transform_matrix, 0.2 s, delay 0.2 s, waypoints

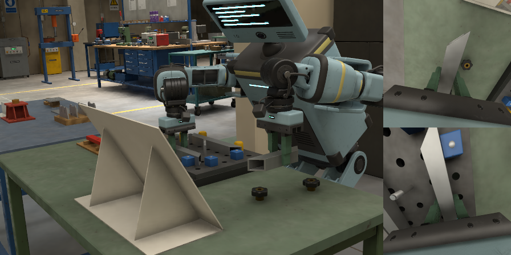R 567 6 54, 0 0 -100, 100 1 0, 30. L 558 455 131, 0 0 -100, 1 -100 0, 30. Base. Camera 1335 1242 465, -54 -81 -22, -83 56 -5
right matrix: -0.007 1.000 -0.002 0.567 1.000 0.007 -0.001 0.006 -0.001 -0.002 -1.000 0.054; gripper: 0.030
left matrix: 1.000 0.011 -0.003 0.558 0.011 -1.000 0.005 0.455 -0.003 -0.005 -1.000 0.131; gripper: 0.030
base: 0.000 0.000 0.000

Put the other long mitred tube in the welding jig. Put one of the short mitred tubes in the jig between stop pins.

right matrix: -0.009 1.000 0.002 0.567 1.000 0.009 -0.003 0.005 -0.003 0.002 -1.000 0.059; gripper: 0.046
left matrix: 1.000 0.010 -0.002 0.557 0.011 -1.000 0.005 0.450 -0.002 -0.005 -1.000 0.132; gripper: 0.000
